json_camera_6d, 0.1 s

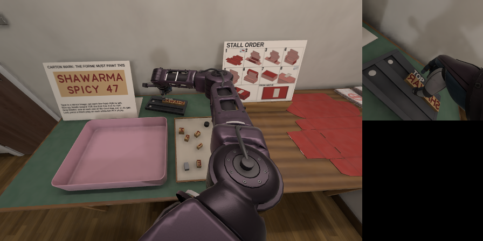R -98 -148 729, 2 66 75, 8 -75 65, 26, tips 13 12 104, 13 66 105, 5 36 62, -8 33 54, -18 33 48. Base. Head -49 49. Camera 523, 0 -66 -75
{"arm": {"position": [-0.098, -0.148, 0.729], "rotation": [-0.997, -0.042, 0.067, 0.075, -0.753, 0.653], "gripper": 0.026, "thumb": [0.013, 0.012, 0.104], "index": [0.013, 0.066, 0.105], "middle": [0.005, 0.036, 0.062], "ring": [-0.008, 0.033, 0.054], "little": [-0.018, 0.033, 0.048]}, "base": [0.000, 0.000, 0.000], "head": [-0.860, 0.849]}

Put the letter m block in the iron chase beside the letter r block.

{"arm": {"position": [-0.090, -0.134, 0.718], "rotation": [-0.982, 0.177, -0.065, -0.177, -0.741, 0.647], "gripper": 0.026, "thumb": [0.013, 0.012, 0.104], "index": [0.013, 0.067, 0.105], "middle": [0.005, 0.036, 0.062], "ring": [-0.008, 0.034, 0.055], "little": [-0.017, 0.033, 0.048]}, "base": [0.000, 0.000, 0.000], "head": [-0.858, 0.849]}
